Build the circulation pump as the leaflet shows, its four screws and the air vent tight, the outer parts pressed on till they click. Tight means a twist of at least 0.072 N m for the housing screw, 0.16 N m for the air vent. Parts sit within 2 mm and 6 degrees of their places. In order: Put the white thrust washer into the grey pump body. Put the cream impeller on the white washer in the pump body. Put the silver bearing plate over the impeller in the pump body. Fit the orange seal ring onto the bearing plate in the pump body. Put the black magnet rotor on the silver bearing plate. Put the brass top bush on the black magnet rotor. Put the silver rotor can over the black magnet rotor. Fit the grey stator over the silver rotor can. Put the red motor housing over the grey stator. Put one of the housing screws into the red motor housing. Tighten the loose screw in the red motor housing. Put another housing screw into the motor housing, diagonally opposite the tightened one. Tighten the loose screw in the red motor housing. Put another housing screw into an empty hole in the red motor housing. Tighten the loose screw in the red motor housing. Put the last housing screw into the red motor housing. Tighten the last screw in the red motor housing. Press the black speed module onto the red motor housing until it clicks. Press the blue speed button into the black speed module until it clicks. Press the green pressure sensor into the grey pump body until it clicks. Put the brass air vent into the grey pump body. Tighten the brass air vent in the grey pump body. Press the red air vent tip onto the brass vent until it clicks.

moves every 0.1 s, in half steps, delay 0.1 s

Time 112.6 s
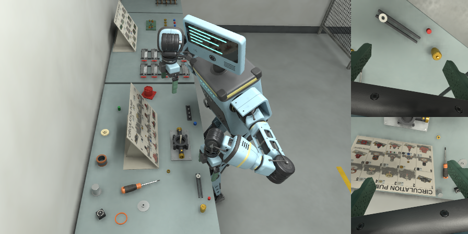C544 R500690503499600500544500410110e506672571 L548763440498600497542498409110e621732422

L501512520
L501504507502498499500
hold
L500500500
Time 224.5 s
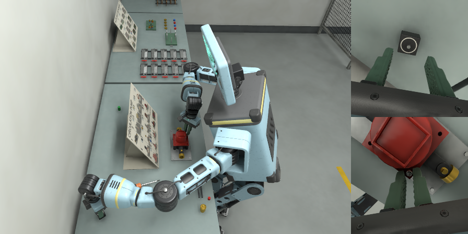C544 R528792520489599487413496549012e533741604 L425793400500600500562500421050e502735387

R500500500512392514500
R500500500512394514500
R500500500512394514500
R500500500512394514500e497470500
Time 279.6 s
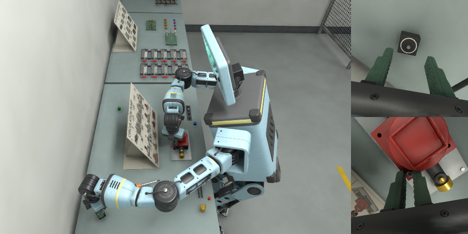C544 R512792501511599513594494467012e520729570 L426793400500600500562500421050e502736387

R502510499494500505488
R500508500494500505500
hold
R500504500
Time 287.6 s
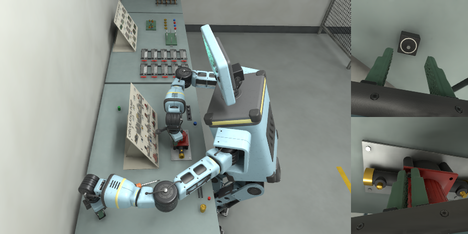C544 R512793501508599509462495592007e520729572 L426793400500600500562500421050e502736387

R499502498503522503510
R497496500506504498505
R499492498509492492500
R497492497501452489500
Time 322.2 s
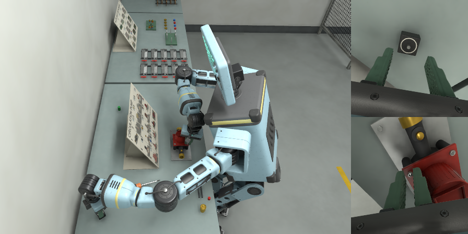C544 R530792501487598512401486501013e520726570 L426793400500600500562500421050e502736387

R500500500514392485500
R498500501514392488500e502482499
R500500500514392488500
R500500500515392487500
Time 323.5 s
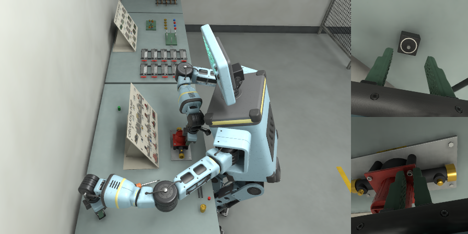C544 R529792502487598511505512401013e520721570 L426793400500600500562500421050e502735387

R500508500
hold
hold
R500504500500508500500
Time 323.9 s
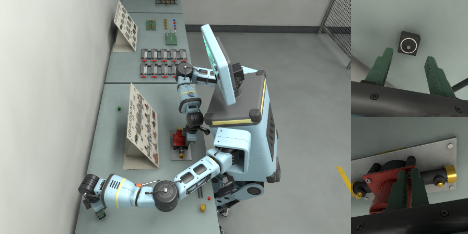C544 R529793502489599509506510401007e520722572 L426793400500600500562500421050e502735387

R500504500495546504500
R500504500491588508500
R500504500488606510500
R500504500488610510500e500508500
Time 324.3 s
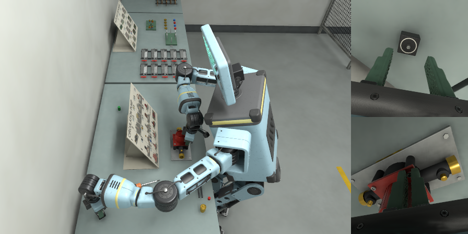C544 R529793502490599509472506404007e520723572 L426793400500600500562500421050e502735387

R500504500488610510500
R500504500488610510500
R500504500489610512500
R500504500489610512500
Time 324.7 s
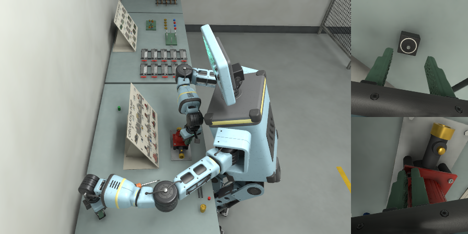C544 R529793502490599509415496447007e520725572 L426793400500600500562500421050e502735387

R500504500489610512500
R499504498486612512500
R499504498488610513500
R499504498489610512500
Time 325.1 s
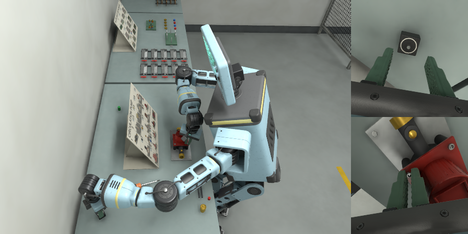C544 R529793502490599509408488538007e520729573 L426793400500600500562500421050e502735387

R499504498489610512500
R499504498488610510500e501514502
R499504498488610510500
R500504500489610512500
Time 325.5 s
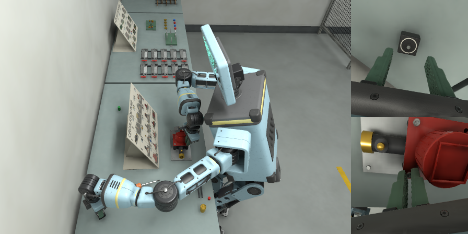C544 R530793502490599509467488594007e520733573 L426792400500600500562500421050e502735387

R498504501489612512500
R498504501488610510500
R498504501488610510500
R498504501489602509500
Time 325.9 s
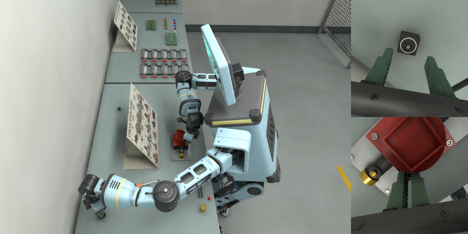C544 R530793502490599509548497588007e521737573 L426793399500600500562500421050e502735387

R498504501494564505500
R498504501498524504510
R498498501502506506505
R500492500505494506500
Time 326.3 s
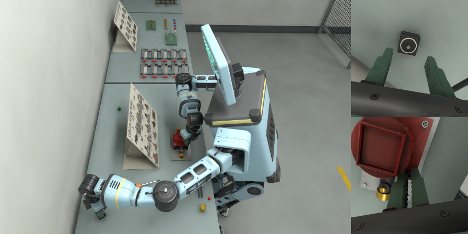C544 R529793502490599509584504555013e521741573 L426793400500600500562500421050e502735387

R503492497509454498500
R503498497513412491500
R502500499514394488500e496470495
R502500499514392488500
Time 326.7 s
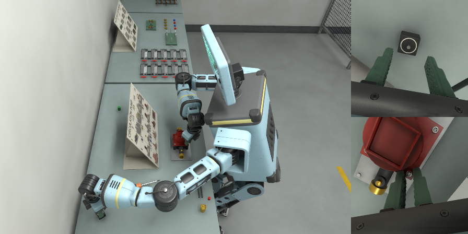C544 R530792502487598511560499580012e521737571 L426793400500600500562500421050e502735387

R500500500515392487500
R500498500515392487500
R500498500514392485500
R500500500514392485500
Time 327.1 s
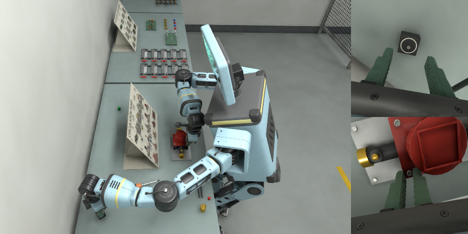C544 R530792502487598512492487599012e520732571 L426793400500600500562500421050e502735387

R500500500514392488500
R500500500514392488500
R500500500515392487500
R499500498515390487500
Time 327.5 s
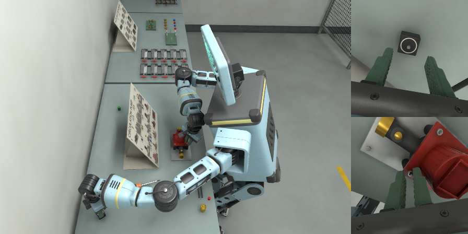C544 R530792502487598511416483551012e520728571 L426793400500600500562500421050e502736387

R500500500514390485500e500480497
R500500500514392485500
R500500500514392488500
R500500500514392488500
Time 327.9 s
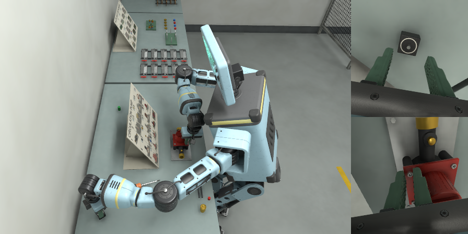C544 R530792502487598511405491470012e520725570 L426793400500600500562500421050e502736387

R500500500515392487500
R500500500515392487500
R498500501515392487500
R497500503514400488500
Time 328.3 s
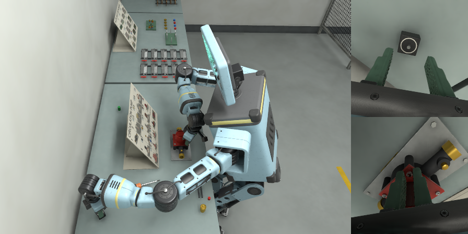C544 R530792502486598511458505409012e520722569 L426793400500600500562500421050e502736387

R497500503508438491500
R498500501502478496500
Re502492499
hold
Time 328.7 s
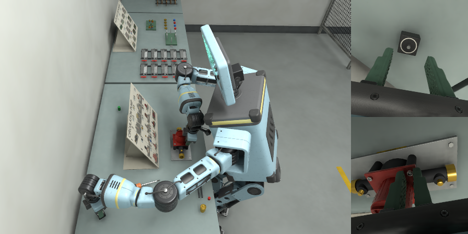C544 R529792502487599511506512401012e520721570 L426793400500600500562500421050e502736387

hold
hold
hold
R500506500497500497500
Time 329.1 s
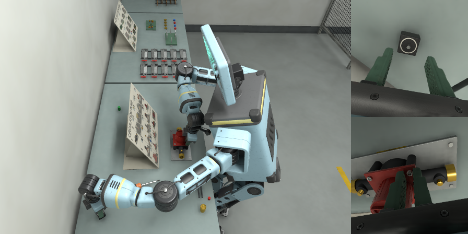C544 R529792502487599511505512401012e520720570 L426793400500600500562500421050e502735387

R500510500495500494487
R500508500496500495500
hold
hold
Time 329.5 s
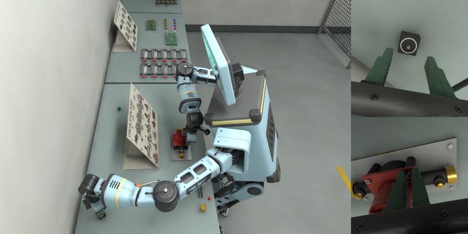C544 R529793502490599509506509401008e520722572 L426793400500600500562500421050e502735387

R500502500500508500500
R500502500495546504500
R500502500491588508500
R500502500489606509500
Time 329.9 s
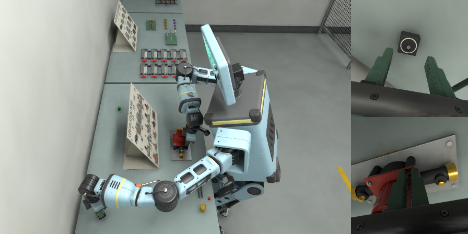C544 R529793502490599509491508401007e520722572 L426793400500600500562500421050e502735387

R500502500489610509500
R500502500488610510500
R500502500488610510500
R500502500489610509500
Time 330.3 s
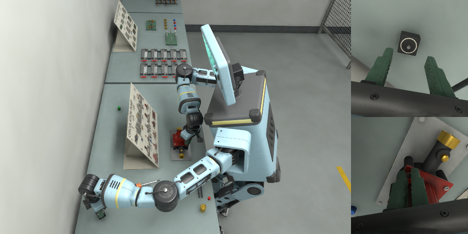C544 R529793502490599509421498438007e520725573 L426793400500600500562500421050e502735387

R500502500491610511500
R500502500489610512500
R499502498489612512500e500510503
R499504498489612512500
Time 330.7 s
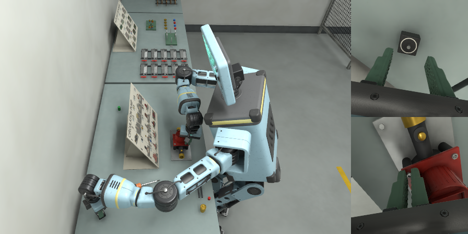C544 R529793502491599509402489517007e520729573 L426793400500600500562500421050e502735387

R499504498489610512500
R499504498489610512500
R500504500488610510500
R500504500489610509500
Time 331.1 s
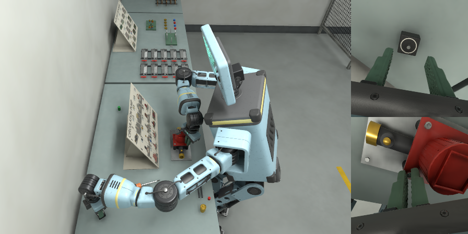C544 R529793502490599508448488585007e520732573 L426793400500600500562500421050e502735387

R500504500489610509500
R500504500491610511500e502516499
R498504501491610511500
R498504501489610509500
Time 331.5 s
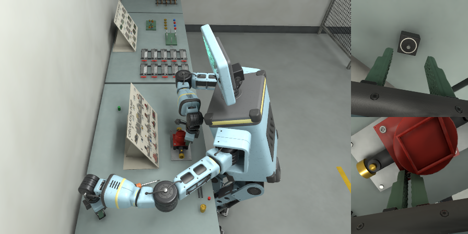C544 R529793502490599508528495596007e521736574 L426793400500600500562500421050e502735387

R498504501489604509500
R498504501494564505500
R498502501498524504510
R498498501502506506505
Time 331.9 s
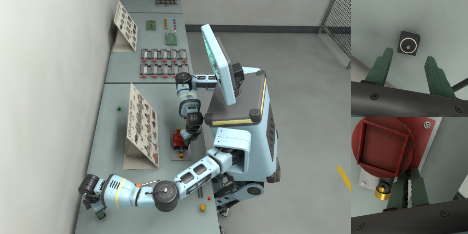C544 R529793502491599508583503556007e521740574 L426793400500600500562500421050e502735387

R500494500507492508500
R503492497510454499500
R503496497513414491500
R502498499514394488500
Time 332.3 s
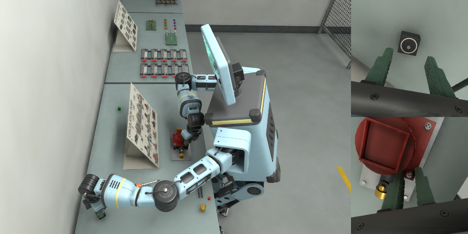C544 R530792502487599511575502566017e521738572 L426793400500600500562500421050e502735387

R502500499514392488500e496472498
R500500500515392487500
R500500500515392487500
R499500498512392487500
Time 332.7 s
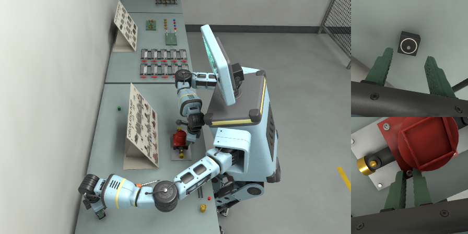C544 R530792502487598512503489599012e520732571 L426793400500600500562500421050e502736387

R500500500514392485500
R500500500515392487500
R500500500514392488500
R500500500514392488500
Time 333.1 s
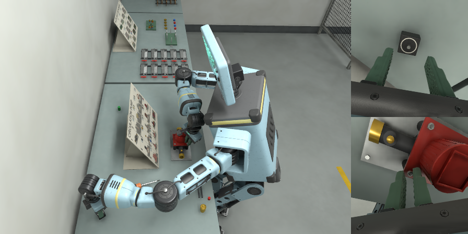C544 R530792502487598512428483567012e520729570 L425793400500600500562500421050e502736387

R500500500515392487500e500478497
R500500500515392487500
R500498500514392485500
R500500500514390485500
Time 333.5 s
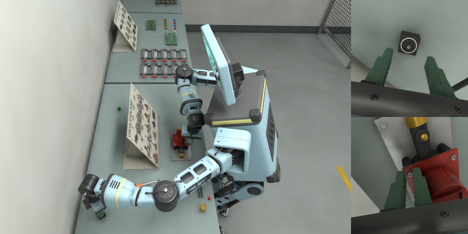C544 R530792501486598512401487491012e520725570 L425792400500600500562500421050e502735387

R500500500514392488500
R500500500514392488500
R500500500515390487500
R498500501515392487500
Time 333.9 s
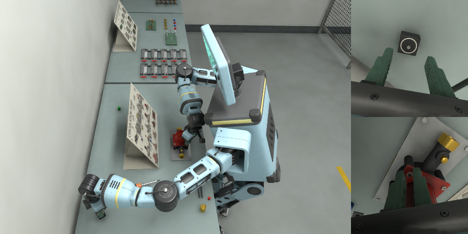C544 R530792502486598511440501420012e520722570 L426793400500600500562500421050e502735387

R497500503514400488500
R497500503509438492500
R498500501503478497500
hold
